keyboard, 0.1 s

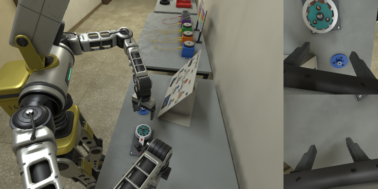R 50 654 216, 0 100 0, 50 0 87, 70. L 8 675 543, 0 100 0, -84 0 54, 95. Base. Camera 786, 0 70 71, 100 0 0

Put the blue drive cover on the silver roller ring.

L> f10 w26 q6 x36
